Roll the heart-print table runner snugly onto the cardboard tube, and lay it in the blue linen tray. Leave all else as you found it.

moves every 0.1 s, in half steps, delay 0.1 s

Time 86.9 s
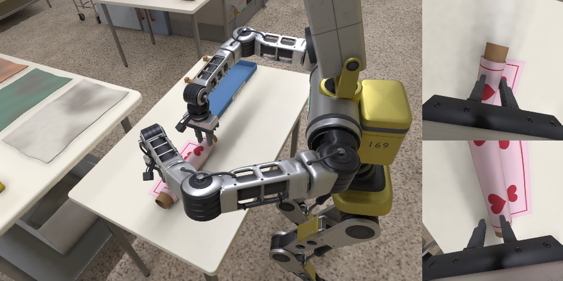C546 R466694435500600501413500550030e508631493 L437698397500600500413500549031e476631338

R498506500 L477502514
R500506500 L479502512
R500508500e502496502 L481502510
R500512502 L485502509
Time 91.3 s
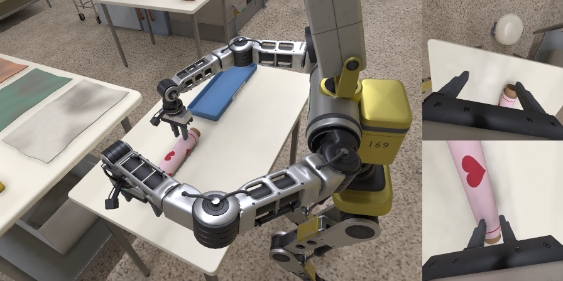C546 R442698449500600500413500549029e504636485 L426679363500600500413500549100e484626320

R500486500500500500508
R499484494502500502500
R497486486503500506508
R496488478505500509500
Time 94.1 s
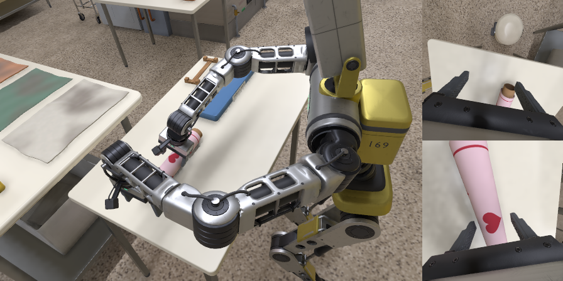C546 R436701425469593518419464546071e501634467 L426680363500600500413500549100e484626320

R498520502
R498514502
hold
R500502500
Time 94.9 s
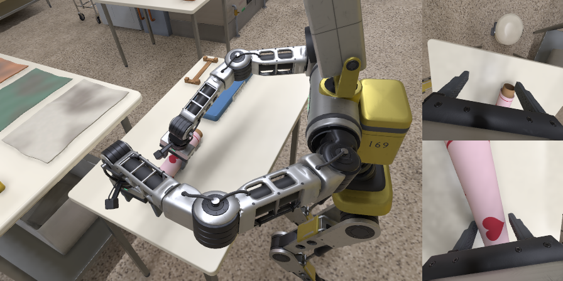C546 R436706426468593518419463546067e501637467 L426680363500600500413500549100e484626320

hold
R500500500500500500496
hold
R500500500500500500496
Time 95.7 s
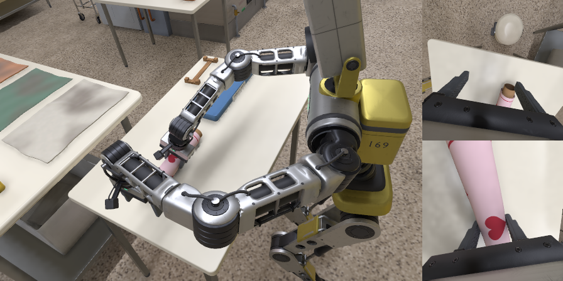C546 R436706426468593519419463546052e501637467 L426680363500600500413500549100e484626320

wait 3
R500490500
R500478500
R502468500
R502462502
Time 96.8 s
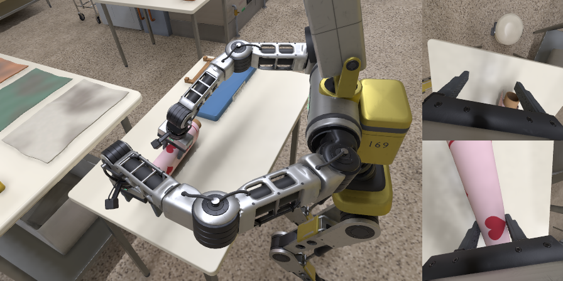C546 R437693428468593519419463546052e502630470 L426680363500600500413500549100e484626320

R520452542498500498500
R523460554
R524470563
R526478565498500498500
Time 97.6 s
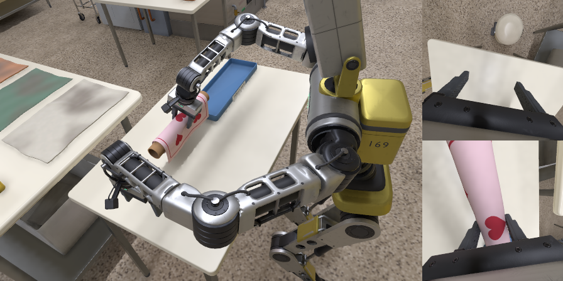C546 R446680453471594516418466546052e510621495 L426679363500600500413500549100e484625320

R526496569495500489500
R526496569495500487500
R525496571493500487500
R525498571493500487506
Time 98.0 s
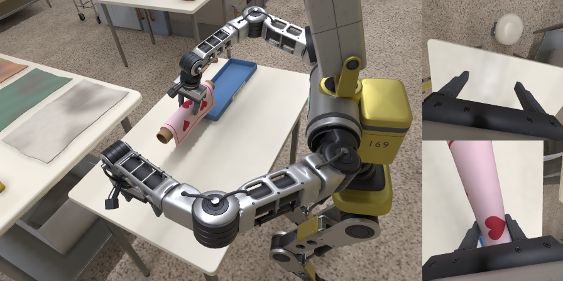C546 R452679468479597512416475547052e518621507 L426680363500600500413500549100e484625319

R525500571493500487500
R525500571495500489500
R525500571495502489500
R526502569493502487500
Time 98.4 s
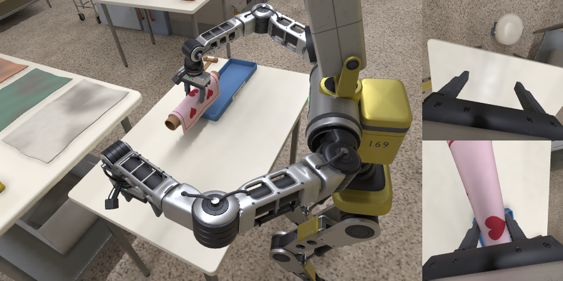C546 R458679484487599507414485548052e526623516 L426680363500600500413500549100e484625319

R526502569493500487500
R524502569493500489500
R523504571495500489500
R523506571495500487500
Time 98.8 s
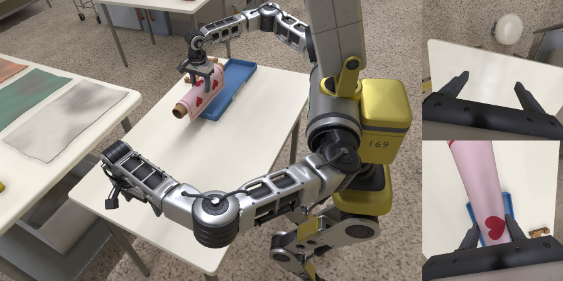C546 R463680499496600502413495550052e532625522 L426680363500600500413500549100e484625319

R526506569493500487500e519502512
R526508569493500487500
R526508569495500489500
R524512567495500489500
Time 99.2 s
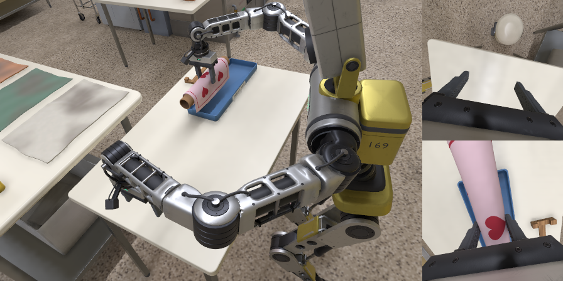C546 R468682514505600497413506549052e537626525 L426680363500600500413500549100e484626320

R522514564495500489500
R521516558495500489500
R517516552495500491500
R516516546497500492500
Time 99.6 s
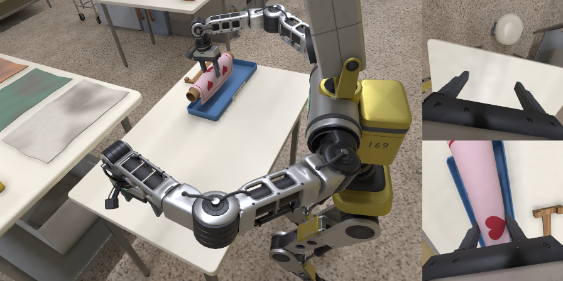C546 R473685528513599492414515549052e538629527 L426679363500600500413500549100e484626320

R515518538499500494500
R513518529498500496500
R510518521498500496500
R507518515
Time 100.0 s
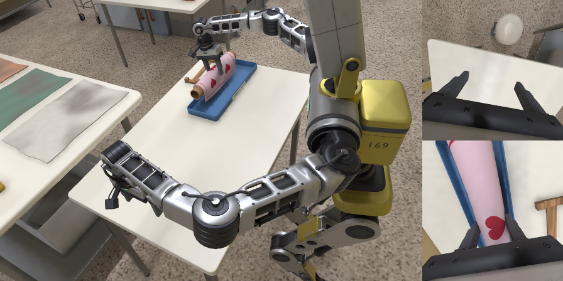C546 R476689536517598490415520548052e537631526 L426680363500600500413500549100e484626320

R503510506
hold
hold
hold
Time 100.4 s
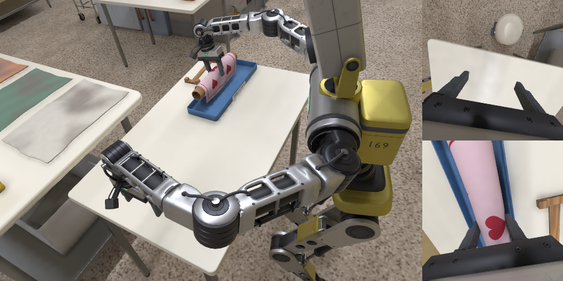C546 R477691537518598490415520548052e537633526 L426680363500600500413500549100e484626320

hold
hold
hold
hold
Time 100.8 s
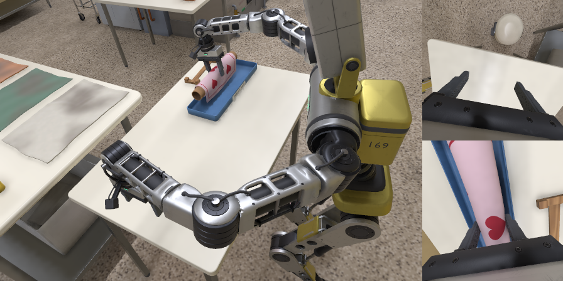C546 R477691537518598490415520548052e537633526 L426680363500600500413500549100e484626320

hold
hold
hold
R502508502498500498500
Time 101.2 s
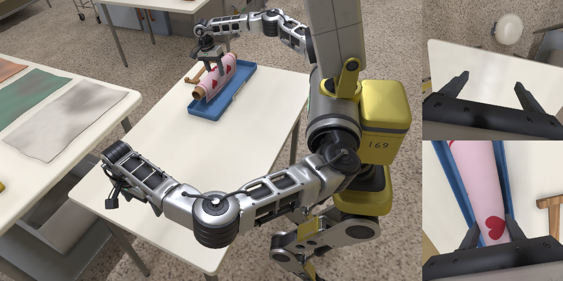C546 R477691537518598490415520548052e537633526 L426680363500600500413500549100e484626320

R504516504496500496500
R505520507496500496500
R505520507496500496500
R508520505497500494500
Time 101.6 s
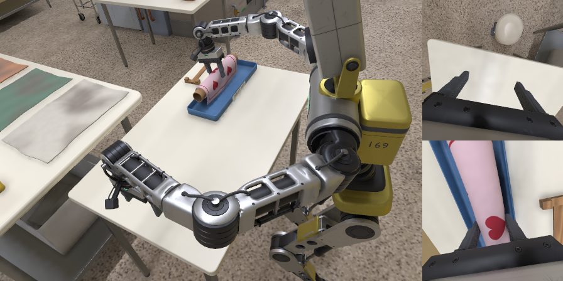C546 R478695538521597488416524548052e536634526 L426680363500600500413500549100e484626320

R510520501497500494500
R512518497497500494500
R515518495497500492500
R515518493497500492500
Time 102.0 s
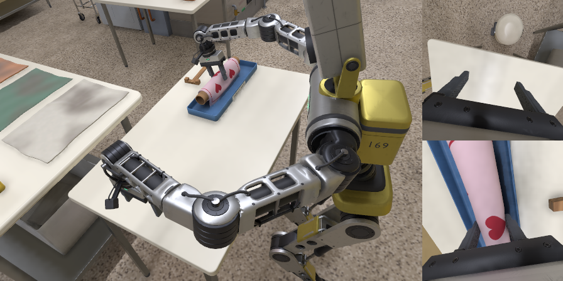C546 R480699538526596485417530547052e535637525 L426680363500600500413500549100e484626320

R517516490495500491500
R519512490495500491500
R517510490495500493500
R517508490495500493500
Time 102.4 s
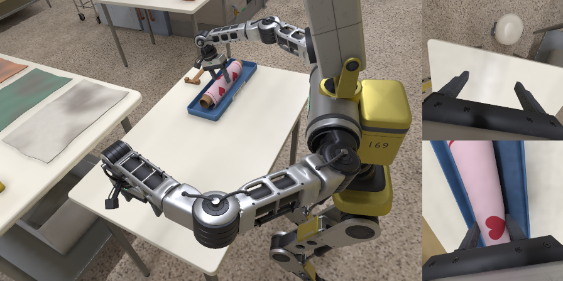C546 R484703536532593482419536546052e534639525 L426680363500600500413500549100e484626320

R517506492497500492500
R513506493497500494500
R509506493496500496500
hold
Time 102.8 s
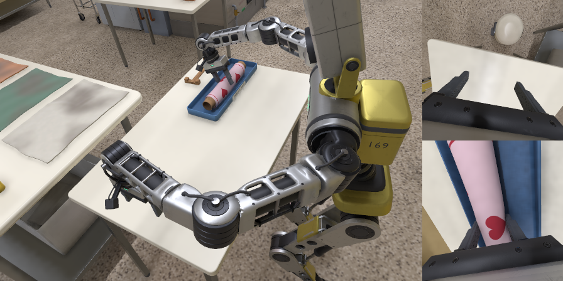C546 R487704534536591479421542545052e535640525 L426680363500600500413500549100e484626320

hold
hold
R500500500
R502502498
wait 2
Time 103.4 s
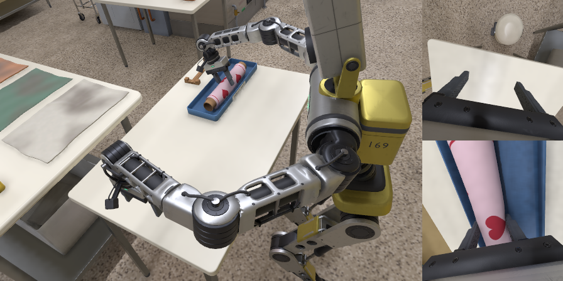C546 R488705534537591479421542545052e535640525 L426680363500600500413500549100e484626320

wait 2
R500498500500500500515
R500498500500500500506
R500498500500500500496
hold
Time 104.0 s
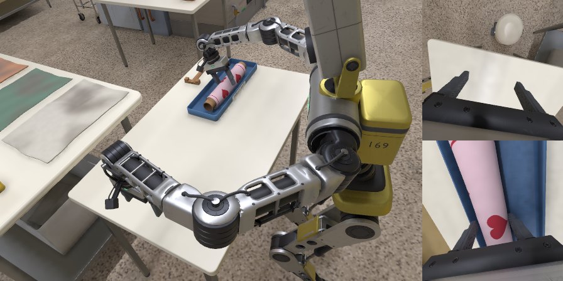C546 R488705534537591479421542545058e535640526 L426680363500600500413500549100e484626320

R500496500500500500503
R498492502502500502500
R498488502504500504504
R496482504503500506500
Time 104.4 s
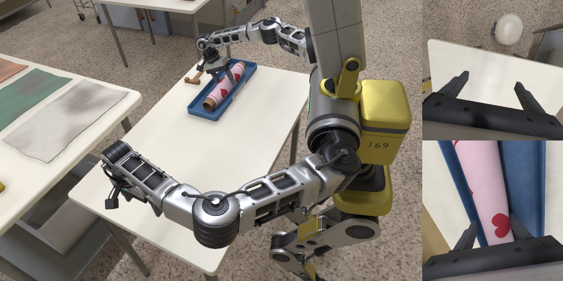C546 R488704534536591480421542545066e536640526 L426680363500600500413500549100e484626320

R494476503505500511504
R494470501509500515500
R498466502510500519504e540468520
R498462502512500521500 Le500494500
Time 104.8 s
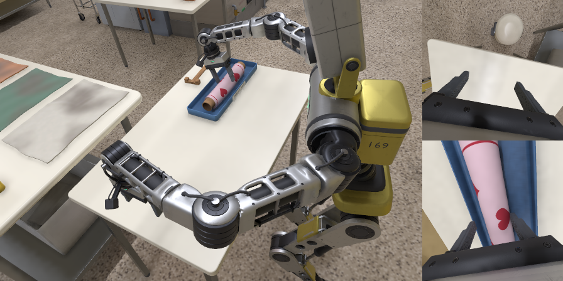C546 R486699535529594484418533547074e540636528 L426680363500600500413500549100e484626320

R500460500512500521504e552484521
R502462498512500521500
R504466498512500519500
R502468498510500517500
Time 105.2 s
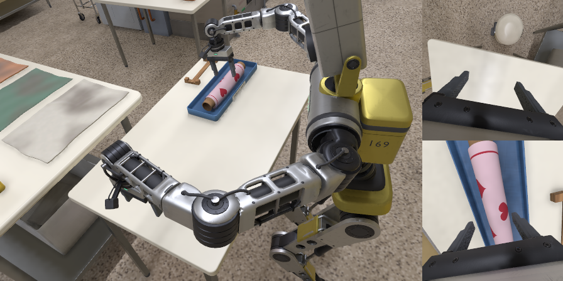C546 R487690535513599493414515549082e551632533 L426680363500600500413500549100e484625320

R504476498507500513500
R502488498
R500496500500500502505
hold
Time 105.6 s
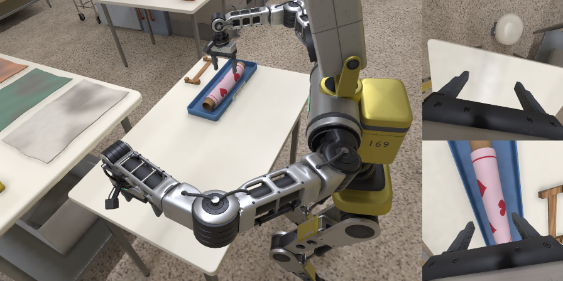C546 R487685534503600499413503549082e558631535 L426680363500600500413500549100e484625320

hold
R500500500500500500497
hold
hold
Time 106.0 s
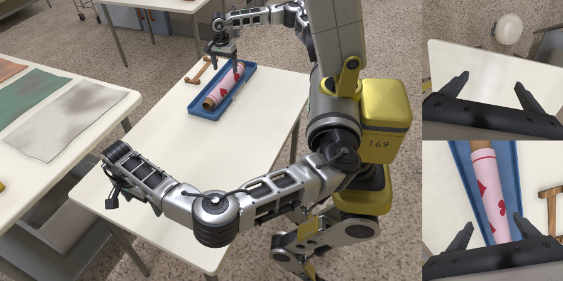C546 R487685534503600498413503549084e558631535 L426680363500600500413500549100e484625320

R499490490500500500504e498506498 Le500508502
R498478480500500500507
R499470468
R498468456
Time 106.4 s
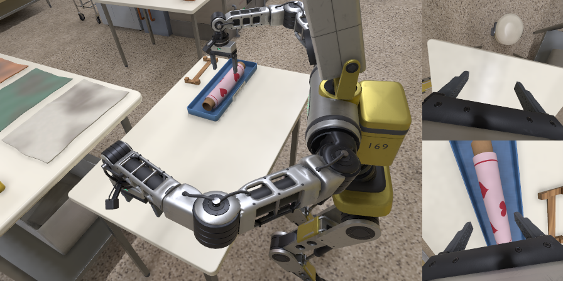C546 R487683532503600498413503549091e557631535 L426680363500600500413500549100e484626320

R497470442
R499472430502500500505
R499474422
R502478418500500502503
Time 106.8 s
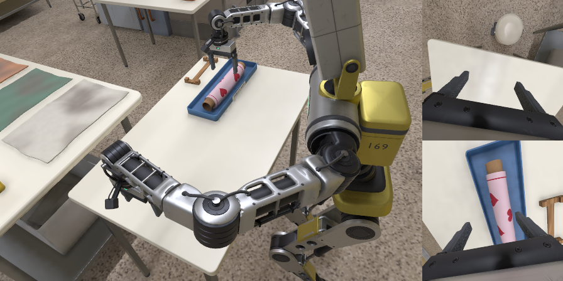C546 R487676520502600499413502549096e556629534 L426680363500600500413500549100e484626320

R504484418
R504488418500500500503
R504492416500500500500e473482487
R504494416
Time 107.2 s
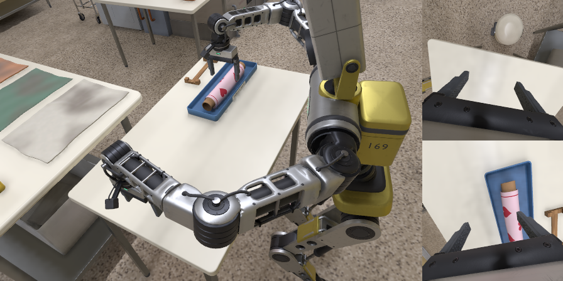C546 R487672502502600500413501549102e551627532 L426679363500600500413500549100e484626320

R508494418
R507496422500500502505
R507498430
R504498440500500500503
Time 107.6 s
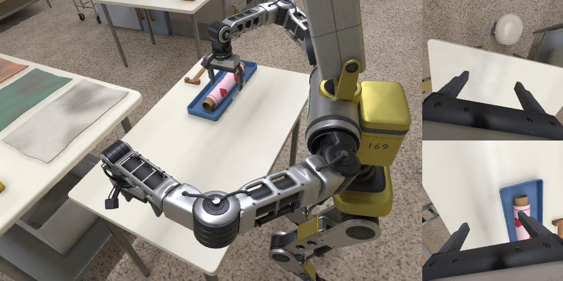C546 R489671484501600500413500550107e544623528 L426680363500600500413500549100e484626320

R503500452
R501500466
R502500482
R501500494
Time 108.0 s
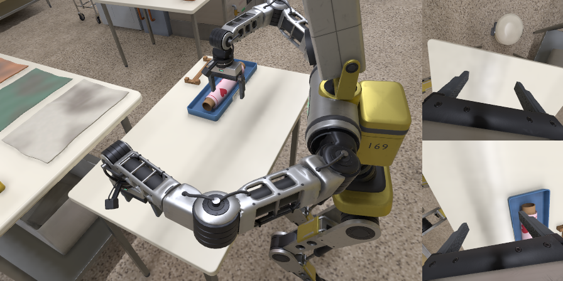C546 R489671473501600501413500550110e539621525 L426680363500600500413500549100e484626320

hold
hold
hold
hold
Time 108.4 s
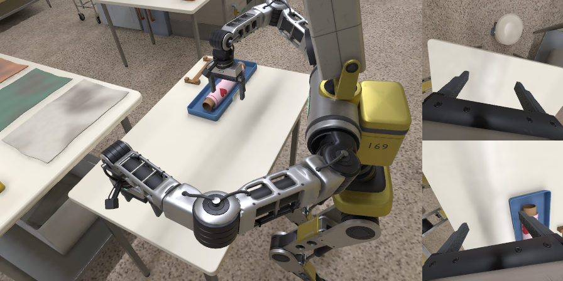C546 R489671472501600500413500550110e538621525 L426680363500600500413500549100e484626320

hold
hold
hold
hold
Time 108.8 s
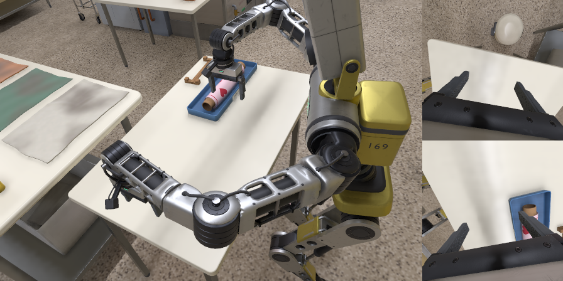C546 R489671472501600500413500550110e538621525 L426680363500600500413500549100e484626320

hold
hold
hold
hold
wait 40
done
